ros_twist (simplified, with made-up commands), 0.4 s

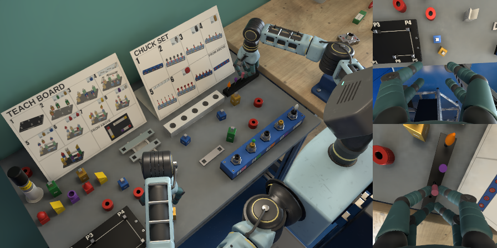R 593 -284 63, 1 0 -100, 96 29 0, 7, tips 18 -12 130, 19 12 131, -19 4 130, -19 -7 130. L 308 361 190, -1 0 -100, -6 -100 0, 44, tips 19 30 131, 19 -30 131, -19 -29 131, -19 30 131. Base. Camera -25 554 1119, 44 -37 -82, -64 -77 0

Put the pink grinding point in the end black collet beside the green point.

right_twist: {linear: {x: 0.000, y: 0.001, z: 0.040}, angular: {x: 0.00, y: 0.00, z: 0.00}}
right_gripper: {position: 0.000}
right_thumb: {thumb_x: 0.000, thumb_y: 0.000, thumb_z: 0.000}
right_index: {index_x: 0.000, index_y: 0.000, index_z: 0.000}
right_middle: {middle_x: 0.000, middle_y: 0.000, middle_z: 0.000}
right_ring: {ring_x: 0.000, ring_y: 0.000, ring_z: 0.000}
left_twist: {linear: {x: 0.000, y: 0.000, z: 0.000}, angular: {x: 0.00, y: 0.00, z: 0.00}}
left_gripper: {position: 0.044}
left_thumb: {thumb_x: 0.000, thumb_y: 0.000, thumb_z: 0.000}
left_index: {index_x: 0.000, index_y: 0.000, index_z: 0.000}
left_middle: {middle_x: 0.000, middle_y: 0.000, middle_z: 0.000}
left_ring: {ring_x: 0.000, ring_y: 0.000, ring_z: 0.000}
cmd_vel: {linear: {x: 0.000, y: 0.000}, angular: {z: 0.000}}
